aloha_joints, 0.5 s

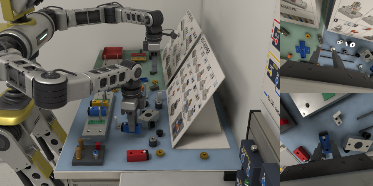R joints 88 44 -96 98 -93 83 -118, 460 -194 50, 0 0 -100, 13 99 0, 27. L joints 89 30 -83 80 -92 96 -127, 518 148 127, 0 0 -100, 6 -100 0, 39. Torso joints 405. Base. Camera 583 -1149 676, -9 88 -46, 100 8 -3
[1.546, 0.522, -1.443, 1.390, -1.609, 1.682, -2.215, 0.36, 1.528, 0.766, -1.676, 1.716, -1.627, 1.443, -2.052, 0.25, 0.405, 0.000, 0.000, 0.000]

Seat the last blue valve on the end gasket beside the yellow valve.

[1.546, 0.522, -1.443, 1.390, -1.609, 1.681, -2.215, 0.36, 1.671, 0.756, -1.593, 1.755, -1.489, 1.607, -2.026, 0.13, 0.405, 0.000, 0.000, 0.000]
